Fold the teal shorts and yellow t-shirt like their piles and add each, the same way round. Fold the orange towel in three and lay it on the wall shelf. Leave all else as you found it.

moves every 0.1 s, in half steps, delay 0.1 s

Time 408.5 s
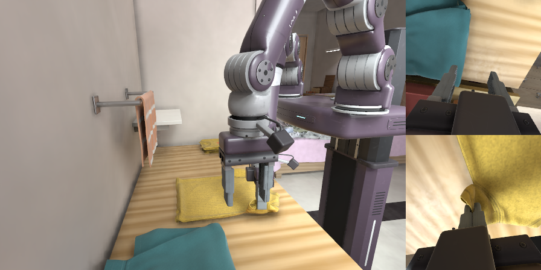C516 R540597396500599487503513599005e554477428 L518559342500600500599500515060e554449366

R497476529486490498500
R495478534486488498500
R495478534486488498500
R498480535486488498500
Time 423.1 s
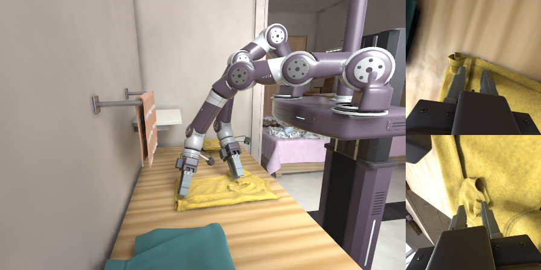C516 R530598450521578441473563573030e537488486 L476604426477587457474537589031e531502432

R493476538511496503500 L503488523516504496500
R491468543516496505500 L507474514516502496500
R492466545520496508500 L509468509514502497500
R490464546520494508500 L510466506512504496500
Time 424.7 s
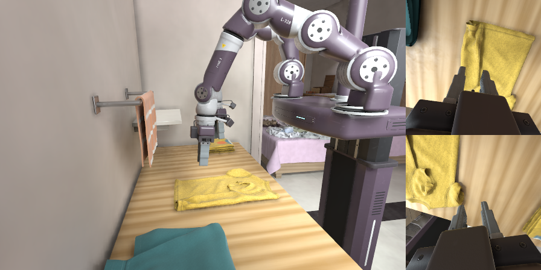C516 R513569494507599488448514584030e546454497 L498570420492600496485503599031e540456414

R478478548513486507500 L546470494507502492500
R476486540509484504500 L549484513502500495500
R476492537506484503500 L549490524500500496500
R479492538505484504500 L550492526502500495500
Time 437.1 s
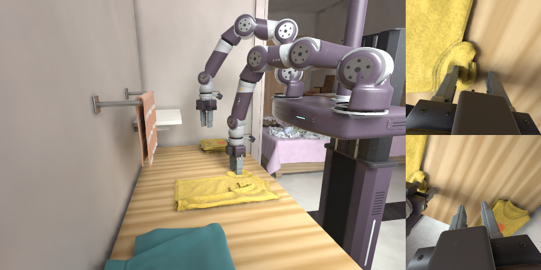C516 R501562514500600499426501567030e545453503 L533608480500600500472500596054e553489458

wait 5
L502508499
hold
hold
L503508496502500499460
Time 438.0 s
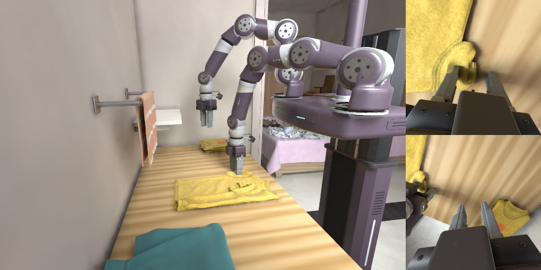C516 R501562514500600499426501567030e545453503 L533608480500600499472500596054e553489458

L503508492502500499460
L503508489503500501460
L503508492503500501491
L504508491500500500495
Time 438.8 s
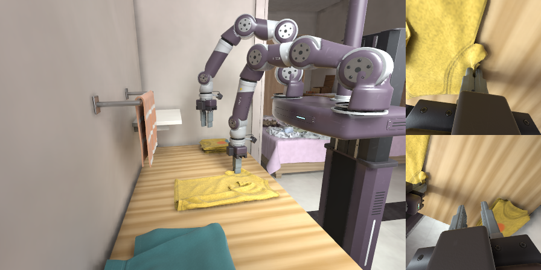C516 R501562514500600499426501567030e545453503 L534608477499600501472499596005e552487457

hold
L503508494499500498500
hold
hold
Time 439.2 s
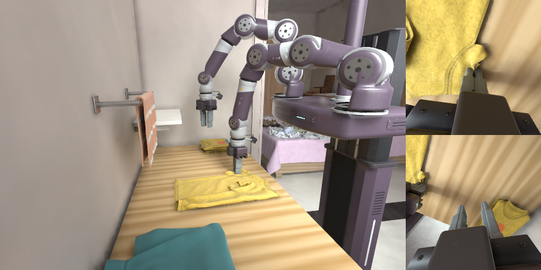C516 R501562514500600499426501567030e545453503 L534608477499600500472499596005e552487457

hold
R502502499501498502518 L504490491507502501500
L506470486514504502500
R501500497502498499500 L502458483517504502500
L501458481517504502500
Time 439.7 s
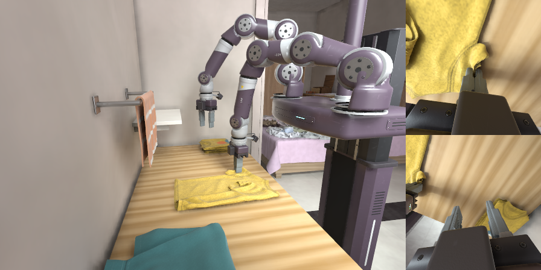C516 R501562514500600500425500566048e545453503 L534604475498600507474492596005e552480453

L501466477518506504500
L505474470520508503500
L507478465520508503500
L507478461522510504500
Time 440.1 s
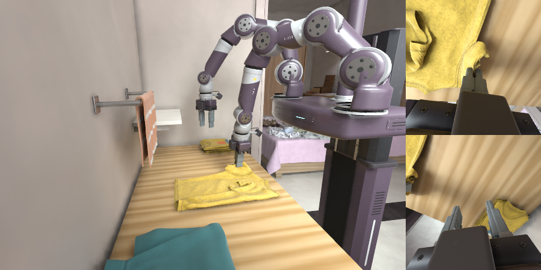C516 R501562514500600500425500566048e545453503 L534596469495598522478478595005e558476438

R496506488501508502500 L509486457522512504500
R493510474501516502500 L509496452522514502500e524510429
R490512464500522500500 L507502453522516502500
R490514463500522500500e494506492 L506502454522516502500e504516444
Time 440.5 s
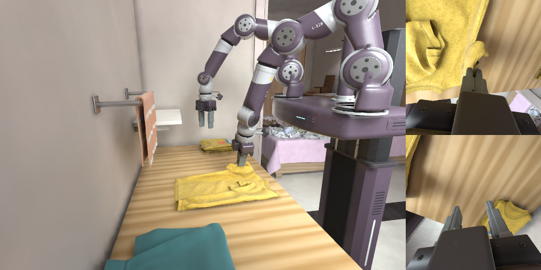C516 R500563511500600501430499572048e544454501 L535592460495592538488462592005e564478421

R487516462500520500500e482508482 L506504463519514501500e494514458
R483518459500518500500e481512481 L505510475514510502500e492508484
R481520458500518500500 L503512480512506501500
R482520457500518500500 L502512483511506499500
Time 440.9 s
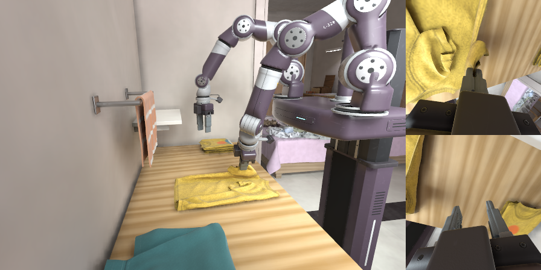C516 R497566502500600501442499582048e540457496 L536593453498587550497450586005e563481413

R481518456498516501500 L502510483511506499500
R483518455498516501500 L502510483512506501500
R482518457501516502500 L502510483512506501500e483514480
R482520457501516502500e491506487 L502510483512506501500e481516481
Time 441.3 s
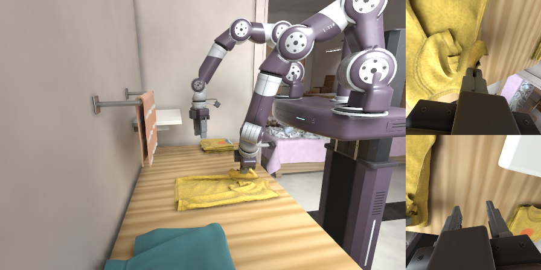C516 R493570492501600501453500588048e536460491 L536595449501582557500443582005e560484409

R481522458498516501500e492506489 L502510486509504500500e485514483
R481528460498516501500e490510489 L503510489506502499500e487512489
R481530460500514500500e490510489 L503510492504502500500e486510491
R481530460500512500500e489512488 L501510493503502501500e487508493
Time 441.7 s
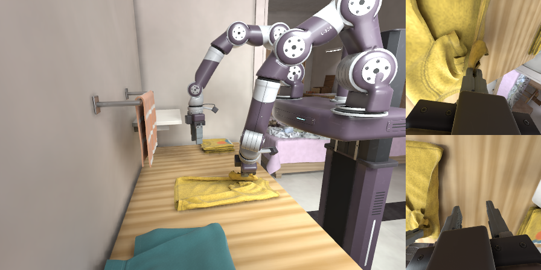C516 R488575483500600501465499594048e532465486 L537596446503578562502438578005e557487406

R481530460500512500500e489512488 L503510492503502501500e487508493
R482530462500514500500e489512488 L503510492504502500500e486510491
R481530460500514500500e489512488 L501510493504502500500e486510491
R481530460500514500500 L501510493e487508493
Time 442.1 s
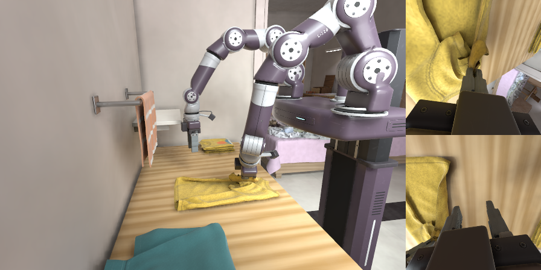C516 R484581475500600501474499597048e527471481 L537598445504576565503435576005e554489404

R481530460500514500500e491518487 L503510492503502501500e488508490
R482530462500512500500e492512489 L501508493504502500500e488510490
R488520472500508500500 L502506495e492508493
R496510488 Le496504497
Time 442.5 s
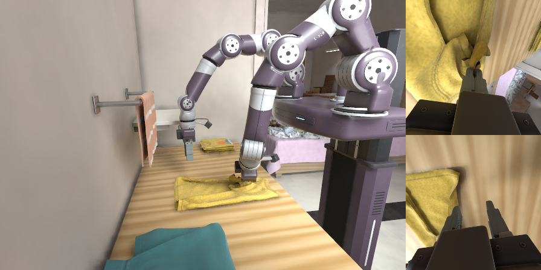C516 R480587466500600501484499599048e523477476 L537600443505575566504433575005e552490403

R501504497
R503502501498500501500
hold
hold
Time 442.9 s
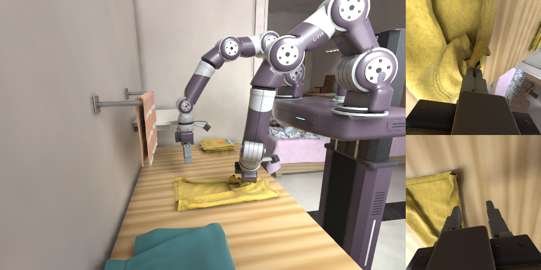C516 R480587465500600500485500599048e523478476 L537600443505575566504434575005e552490403

hold
hold
hold
R501500497 L504496503
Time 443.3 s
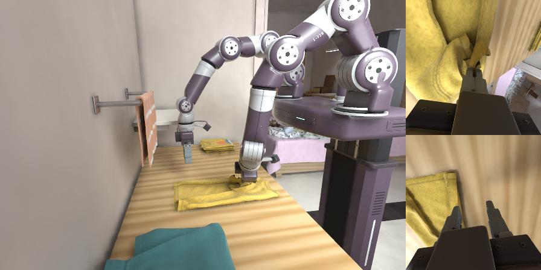C516 R480587465500600500485500599048e523478476 L537600443505575566504434575005e552490403

R501500493 L506490503
R503502492 L509488504
R503502492 L509488504
R503502492 L509490504
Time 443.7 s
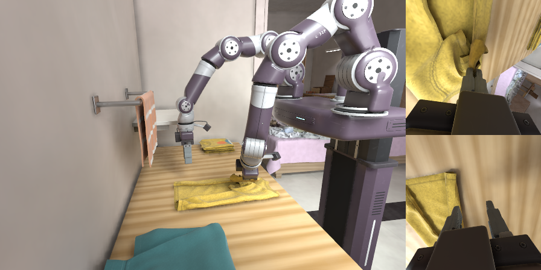C516 R480587464500600500485500599048e523478475 L538596444504575566504434575005e553487403

R503502494 L511490503
R503502492e502502499 L514494502e498490501
R503502489e503502492 L518500500e496494500
R503502489e500502496 L520502499e500498500
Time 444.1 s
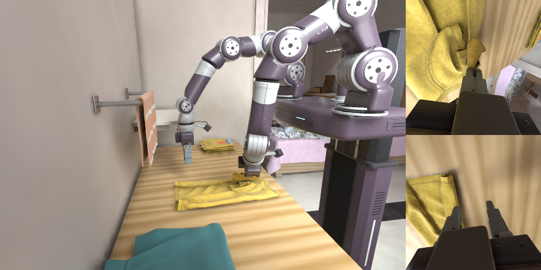C516 R480587462500600500485500599048e524478474 L541595444505575566504434575005e553485404

R503502489e501502497 L520502499e504498498
R503502489e501500493 L514508497e499506498
R502502487 L509516495e494514497
R502502487 L504518495e491516496
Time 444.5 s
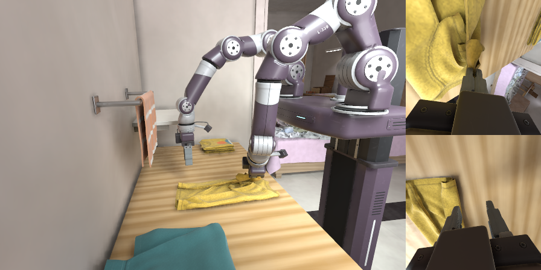C516 R481587459500600500485500599048e524478472 L543596443505575566505433574005e553486403

R502502490 L504518495e490514498
Le493510499
hold
R502502499 L501502502
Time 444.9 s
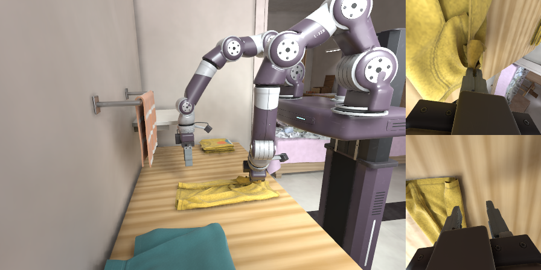C516 R481587458500600500485500599048e524478472 L544599443505575566504433575005e552488403

hold
hold
L495506498
L487508498
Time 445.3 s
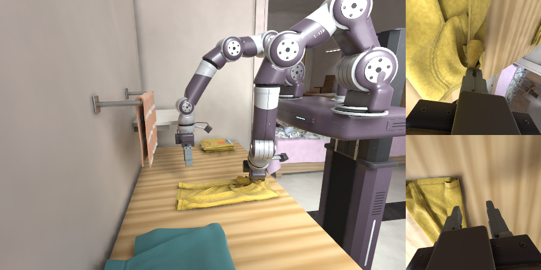C516 R481587458500600500485500599048e524478471 L543599443505575566505434575005e552488403

L484510499
L486510498
L493506499
hold
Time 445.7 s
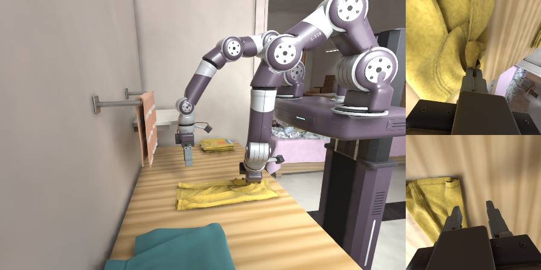C516 R481587458500600500485500599048e524478471 L540600443505575566504433575005e550490403

hold
hold
R503502501500500500506 L501500497501500502530
L501498493499500503500
R502500499500494500500 L504498482494500501500
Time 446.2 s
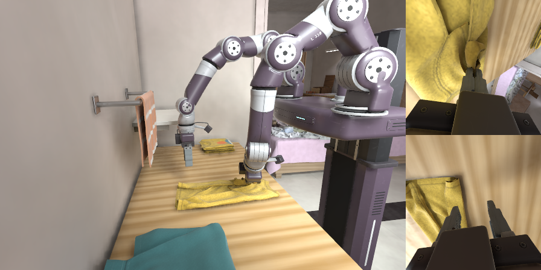C516 R481587458501600500485500599054e524478472 L540600442504575566505433575022e550489402

R500498500501490502500 L506500472487500500500
R500498500499488503500 L502502470483500502500
R502498499498488501500 L503502471481500503500
R503498501500488500500 L504500473480500501500
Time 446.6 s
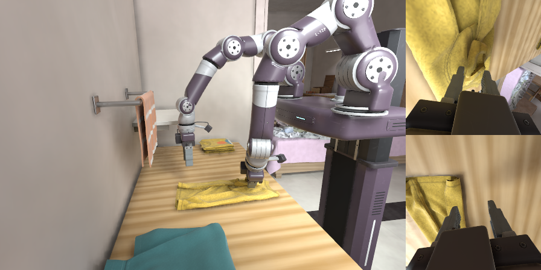C516 R481586458500600500477500597054e525478472 L541599436503581559505441581035e552485401

R503500501500488500500 L504498473482502500500
R502500499500484500500 L498486474481508503500
R500500500500478500500 L494474476481516503500
R501498502500474500500 L492468477481520503500
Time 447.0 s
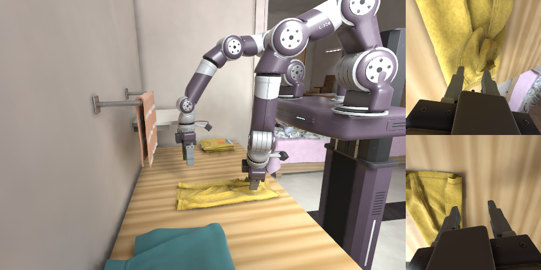C516 R481586458500600500466500594054e525477472 L540597430503588547510453588035e553477402

R503498501500474500500 L490466476481520503500
R502498499500474500500 L490466476481520503500
R502500499500474500500 L488468477481520503500
R502500499500476500500 L480474479486524503500
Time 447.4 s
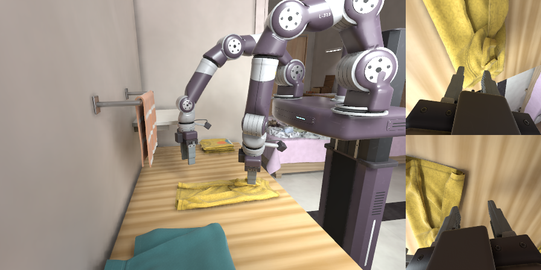C516 R481585458500600500448500585054e525477472 L538589425507594533524466591035e551467404

R501502497500476500500 L469478480488526504500
R501502497500474500500 L464480478489526506500
R503502496500476500500 L462482479489526506500
R503500496500476500500 L463482481491526505500
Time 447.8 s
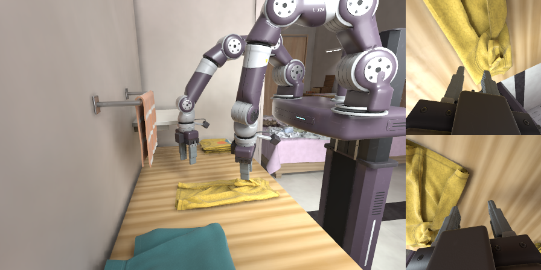C516 R481585457500600500433500574054e525477471 L531583420509597524542475587035e547462404

R503500496500476500500 L463480481492528506500
R503502496500474500500 L462480479490528507500
R503502496500474500500 L464480478489526506500
R503502496500476500500 L463480481489526506500
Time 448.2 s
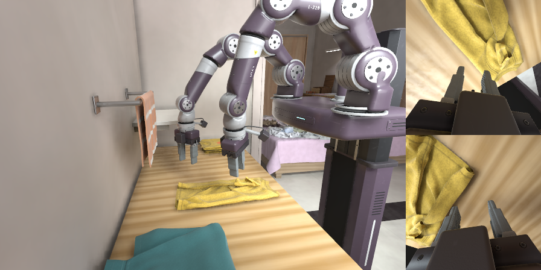C516 R481585456500600500420500559054e525477471 L522578415509598515560483578035e546459404

R503500496500476500500 L460480480490526507500
R503500496500476500500 L462480479490526507500
R503500496498476501500 L463482481492526506500
R503502492496474502500 L460500492497526506500
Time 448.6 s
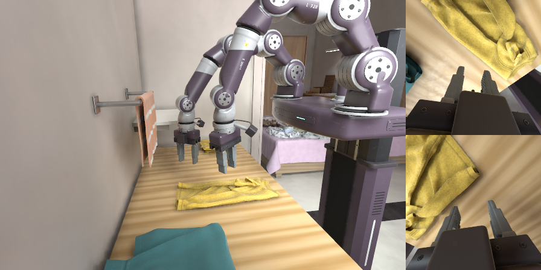C516 R481585456500600500410500543054e525476470 L514573411506600507575491565035e545457404

R501506488494472501500 L455520501502526508500
R499506485494470501500 L455530505505526506500
R501506484492472502500 L455530505505528506500
R503506485492472502500 L455530505506528508500
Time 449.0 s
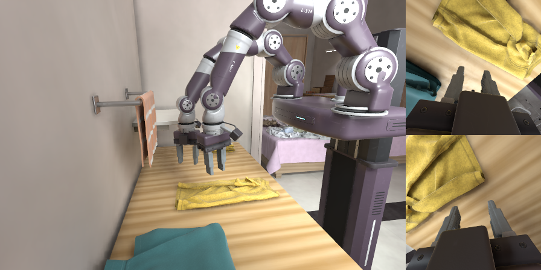C516 R481585453500600496403501523054e525477470 L504577411504600507587493548035e540464404

R503506485491470500500 L456528507506526508500
R501506484491470500500 L455528505505526509500
R502504486492472502500 L455530505506526508500
R502504486492472502500 L455530505506526508500
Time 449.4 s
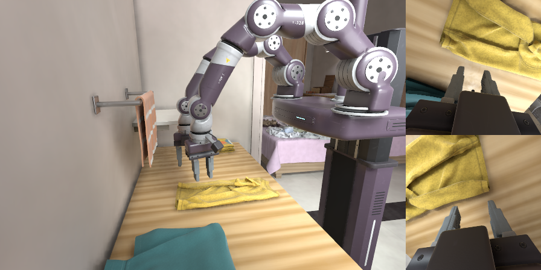C516 R481586449501599490400501500054e525479470 L494583412501599511596496529035e535473403

R502504486494474501500 L460526505506524508500
R503504492496484500500 L477516503504514507500
L492506502502504504500
hold
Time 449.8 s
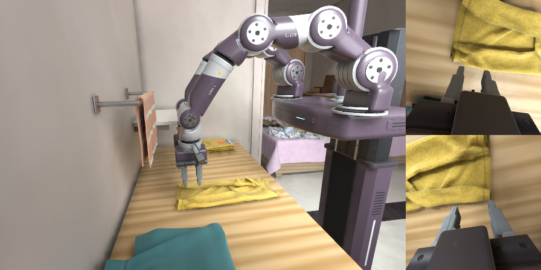C516 R481587447502599486401500485054e524480470 L486587412498599514599500515035e532478402

hold
hold
hold
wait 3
R492514497503500501500 L489514501498500501519
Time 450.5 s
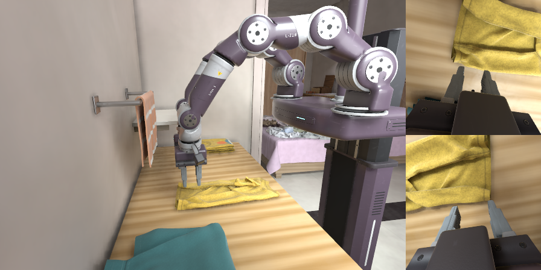C516 R481587447502599486401500485054e524480470 L486587412498599514599500515035e532478402

R483528493 L476528501496500500500
R480536492503500501500 L470534502
R480534492503500501500 L470534502497500499500
R480532492503500501500 L472534503496502502500
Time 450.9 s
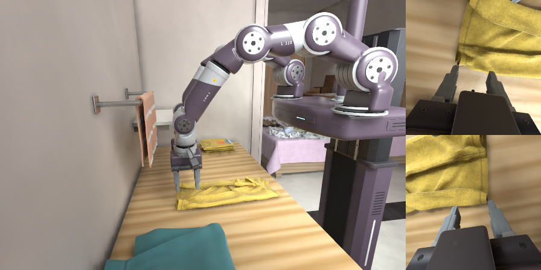C516 R477594445502599488401500485054e522488468 L480594413499599512599499515054e529488403

R482534491504500503500 L473534505496500502500
R488538495 L481536503
R495540498 L493538499
R497540499 L497540499
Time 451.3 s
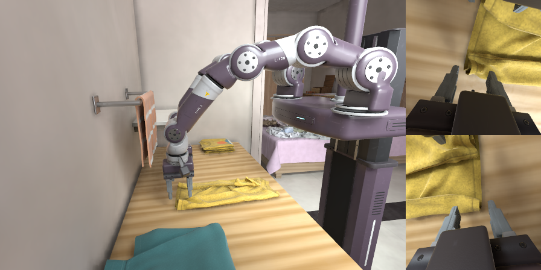C516 R474600444502599490401500485054e520497467 L476600413499599510599499515054e527498404

R500538500500500500500 L498538501
R500522500 L500524500
hold
R503502501
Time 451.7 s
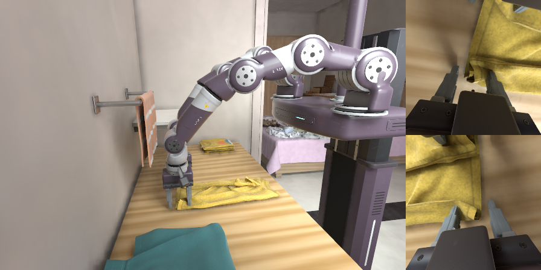C516 R473606444502599490401500485054e519502467 L475607413499599510599500515054e527503404

hold
hold
hold
hold
L503500501
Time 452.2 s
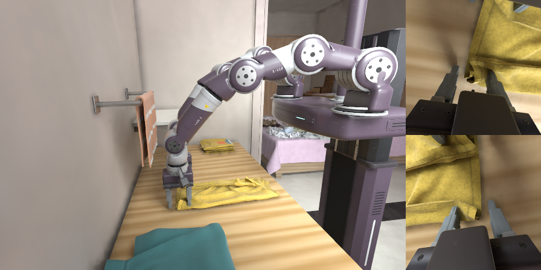C516 R473607444502599490401500485054e519502467 L475607413498599510599500515054e527503404

hold
hold
L501502502
R502504499 L501504502
R502506499 L502506499
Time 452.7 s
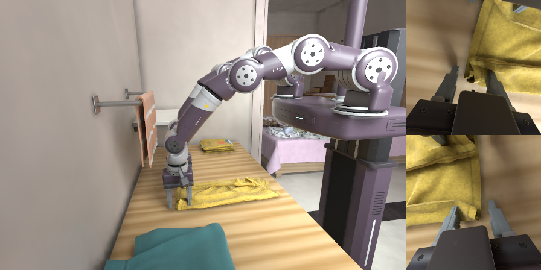C516 R473607444502599490401500485054e519502467 L475607413498599510599500515054e527503404

R503508501 L502506499
R503508501 L502506499
R501508502 L501508502
L501508502
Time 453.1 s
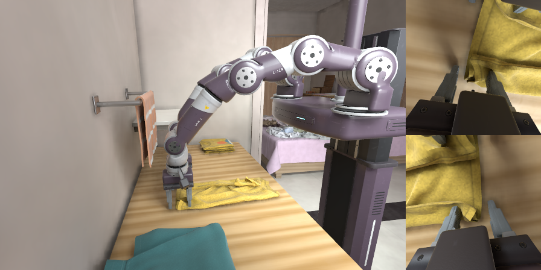C516 R473608444502599490401500485054e519503467 L475608413498599510599500515054e527504404

R502506499 L503508501
R502508499
hold
hold
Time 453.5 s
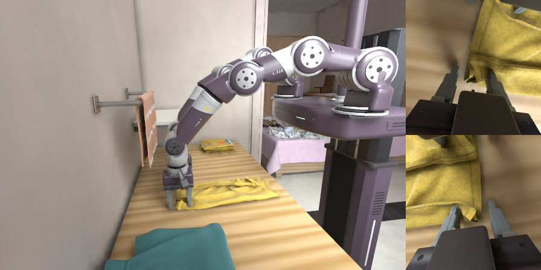C516 R473608444502600490401501485054e519503467 L475608413499599510599500515054e527504404

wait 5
R504506500498500501460 L504506500501500502460
R510506502498500501460 L509506500501500502460
R513506502501500502460 L510506502498500501490
R510508502501500502492 L513508502500500500493
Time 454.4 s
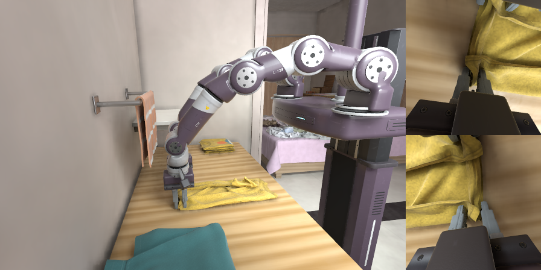C516 R474608444502599490401500485013e519502467 L476608413498599510599500515024e527503404

R513508502500500500495 L513508502500500500490
R517508502 L514506502500500500492
R517508502500500500500 L516508501500500500493
R515508503 L514508502
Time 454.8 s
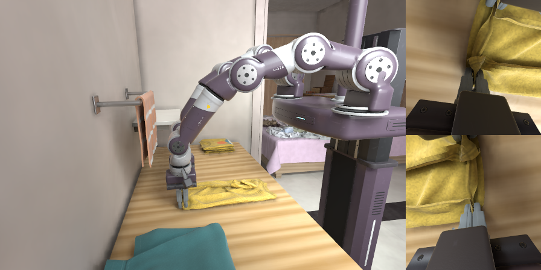C516 R476608445501599490401500485005e520500466 L479608414499599510599500515006e527501405

R513508502 L514508502
R510508502
L507508501500500500490
hold
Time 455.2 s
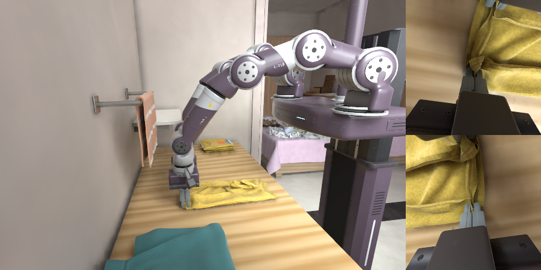C516 R478608445501599490401499485005e520500466 L480608414498599510599500515005e528500405

L504508500
hold
R505508502
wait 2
R507494501498500501500 L506494499501500502500
R507480501497500504500 L509480500502500504500
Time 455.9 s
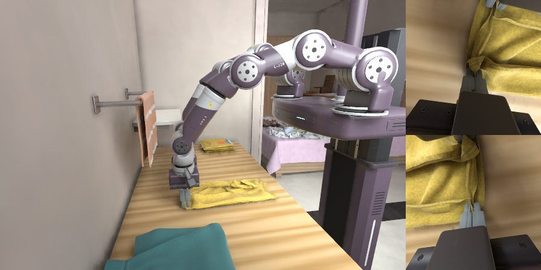C516 R478608445501599490401499485005e521499467 L480608414498599510599501515005e528499405

R504470500496500505500 L506470499503502505500
R506466499496500505500 L506466499503502505500
R506468499496500505500 L506468499503500505500
R506470499497500506500 L507470501501500506500
